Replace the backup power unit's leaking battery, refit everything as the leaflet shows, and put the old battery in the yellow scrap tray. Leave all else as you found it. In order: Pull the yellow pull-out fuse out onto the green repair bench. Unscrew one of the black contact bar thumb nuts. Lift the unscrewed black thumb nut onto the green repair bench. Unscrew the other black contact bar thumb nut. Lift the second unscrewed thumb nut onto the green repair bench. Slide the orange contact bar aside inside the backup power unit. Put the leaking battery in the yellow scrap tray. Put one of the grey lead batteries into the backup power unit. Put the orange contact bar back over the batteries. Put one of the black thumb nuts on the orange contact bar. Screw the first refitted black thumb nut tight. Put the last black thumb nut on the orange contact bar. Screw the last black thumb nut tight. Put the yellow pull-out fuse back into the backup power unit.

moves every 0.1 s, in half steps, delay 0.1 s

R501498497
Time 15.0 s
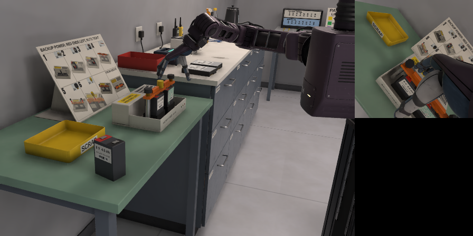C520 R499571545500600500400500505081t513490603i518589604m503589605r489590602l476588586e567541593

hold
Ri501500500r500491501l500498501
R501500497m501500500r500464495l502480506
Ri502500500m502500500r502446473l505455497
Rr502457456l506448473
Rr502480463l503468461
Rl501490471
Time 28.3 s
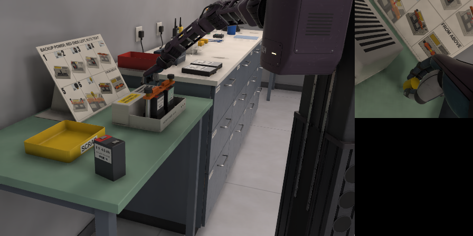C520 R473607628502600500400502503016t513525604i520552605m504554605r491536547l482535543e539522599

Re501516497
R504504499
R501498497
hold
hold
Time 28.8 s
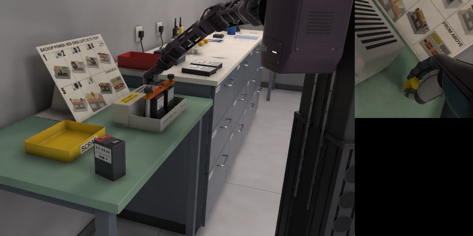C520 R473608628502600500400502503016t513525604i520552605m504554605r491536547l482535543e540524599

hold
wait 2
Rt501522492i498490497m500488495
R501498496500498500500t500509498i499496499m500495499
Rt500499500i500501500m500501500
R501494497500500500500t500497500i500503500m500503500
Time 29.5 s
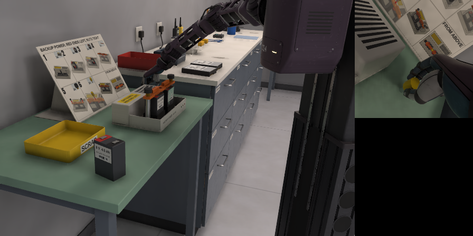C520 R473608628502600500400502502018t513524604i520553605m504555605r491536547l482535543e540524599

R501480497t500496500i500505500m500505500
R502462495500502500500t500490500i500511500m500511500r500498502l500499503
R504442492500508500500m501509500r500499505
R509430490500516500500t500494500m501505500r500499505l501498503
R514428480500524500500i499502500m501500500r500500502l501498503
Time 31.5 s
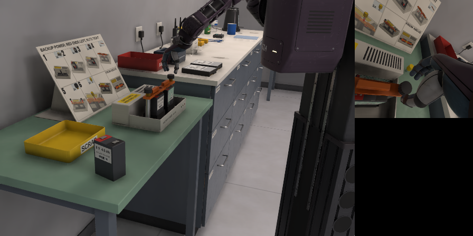C520 R495578596500600500431500572040t513513604i520565605m505565605r491534555l482533550e563495603

R501520497
R501508497
hold
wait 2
Rt500505500i500496500m500495500
hold
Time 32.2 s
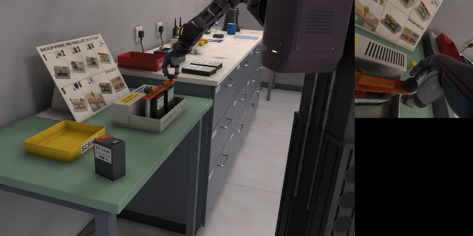C520 R495581596501600500431500572040t513513604i520565605m505565605r491534555l482533550e561497603

R499500498500498500500t500505500i500496500m500495500
R500502500t500504500i500496500m500495500
R500502500500496500500t500504500i500496500m500499500
R500500500500496500500t500504500i500496500m500501500
R501498497500494500500t500504500i500496500
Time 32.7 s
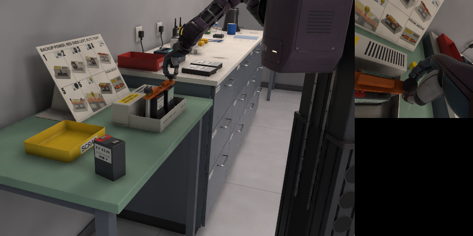C520 R495582597501600500430500571028t513519604i520559605m505559605r491534555l482533550e561497603

R503498497500486500500t500504500i500501500
R501500497500466500500t500505499i500498499m500497499
R501500497500442500500t501514496i499492498m500491498r500500498l500500498
R499500498500420500500t502522492i499487497m499487496
R500500500500406500500t502528488i498484495m499485494r500500497l501500498
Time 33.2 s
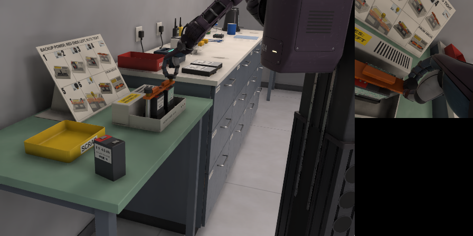C520 R495582597501600500414501551023t514523604i520558605m505559605r491534555l482533550e563493603

R499498498501398502500t501527488l501501498
R499496498501396502500t501528488i498484495m500485494r500500498
R499496498498392501500t500528488r500500498l500500498
R499498498500394500500r500500498l500500498
R499498498500394500500e453526497
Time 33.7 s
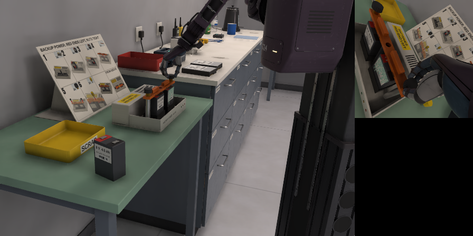C520 R495582597500600500407500464020t515524604i520555605m505557605r491534551l482534546e555484600

R499498498500396500500i498486495m500486494r500501498l500500498
R499498498500400500500
R499498498500406500500
R501496497500422500500t501529487m499487495r500501498l500501499
R501496497500442500500
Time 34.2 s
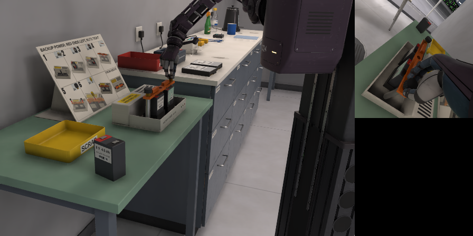C520 R495582597499600500473500404019t514524604i521554605m506557605r491535549l482534544e545494600

R501498496500468500500
hold
hold
hold
R501496496500504500500t500515495i498494498m500493497
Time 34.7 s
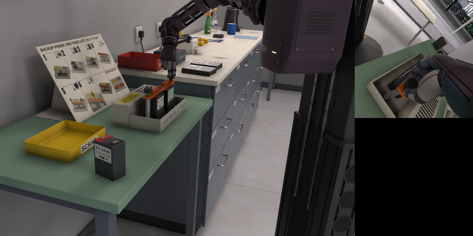C520 R495582597500600500500500400019t513524604i521554605m505557605r491536547l482535543e544500601

R501496496500510500500t500501500i500500501m500499500
R498498494500532500500t500498500i500502500m500502500
R498498494500558500500t501497500i501504500m500504500
R499498496500582500500t500493500i500508500m500508500r500500501l500500501
R499500498500598500500t501493500m500505500r500499504l501498502
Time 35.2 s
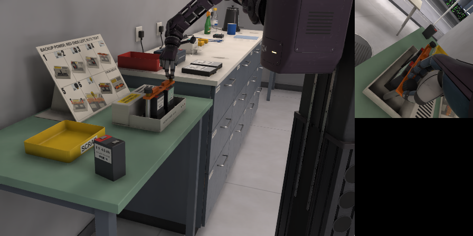C520 R495581597500600500470500405027t513520605i521557605m505560605r491536548l482535543e545495600

R501500497500604500500t500495500i499504500m500502500r500499503l500499504
R501500497501606502500t500499500r500498503l500499503
R499498498501606502500m501499500r500498503
R499498498500606500500l500500501
R499500498499608498500r500500502l500500501
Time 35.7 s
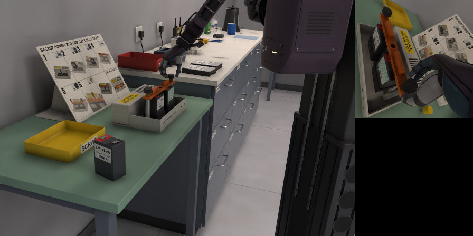C520 R495581597499600500405499470036t513515605i520563605m505563605r492533553l482533547e555485599

R499502498501606497500e553548518
R499500496502600499500r500501502l501500503e520548514
R495498498503594501500
R495498498503578501500
R495500498503558501500
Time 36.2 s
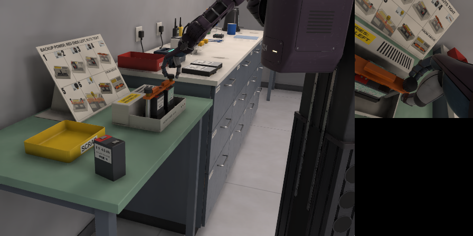C520 R496582597501600499418501557036t513515605i520563605m506563605r492534555l482533550e565494603

R496498499503532501500
hold
hold
R499498498500500500500
hold
R499500498t500506500i500495500m500495500
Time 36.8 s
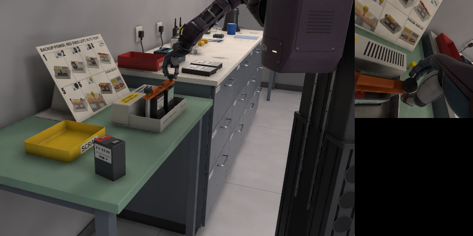C520 R495581597500600500431500573036t513515605i520563605m506563605r492534555l482533550e561498604

R499500498500498500500
R499500498500496500500m500495500
Rt500505500i500495500m500495500
R501500497500496500500t499505500m500495500
R501500497500492500500t499500500i499498500m499500500
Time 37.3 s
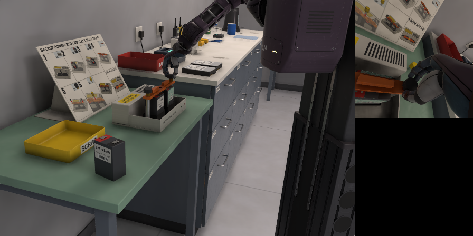C520 R495582597500600500430500571024t513521605i521557605m506558606r492534555l482533550e562498604

R501500497502476499500t500510497i499496499m499495498r500500499l500500499
R501500497502454499500t502519493i498491497m499490495r500500497l500500498
R501500497500430500500t502527490i498487496m500487495
R501498497498412501500t502525491l500500498
R501498497500402500500i499487496r500500498l501500498
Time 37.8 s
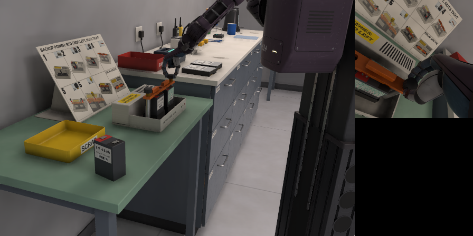C520 R495582597500600500407500537020t514524604i520556605m505556605r492534553l482533548e565494603

R499496498500396500500m500487495r500500498
R499496498500394500500i498486496r500500498l500500498
R499498496500396500500e429486485
R501498496500394500500t501525490r500500498l500500498
R501498497498394501500
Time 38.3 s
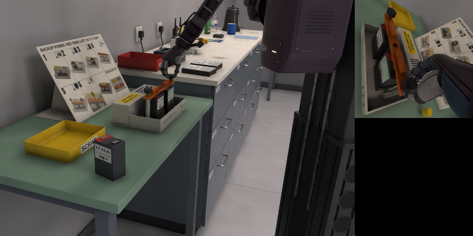C520 R495582597500600501416500446020t514523604i520555605m505556605r492534550l482533546e553484599

R501498497497398499500
R501498497500402500500r500501498l500501499
R501498497502416499500
R503500497500432500500
R503500497500456500500
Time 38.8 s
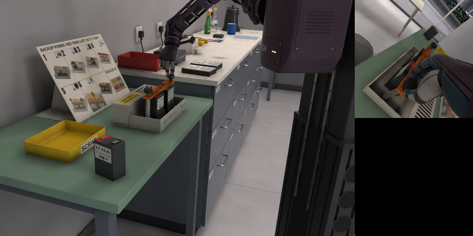C520 R495582597499600500486500401020t513523604i520555605m505556605r492534548l482534544e544495600

R503500497500480500500
Rr500501499l500501499
hold
hold
R503498497500504500500t501513496i499494498m500493498
R503498497500512500500t501500500i500499500m500499500r500499501l500499501
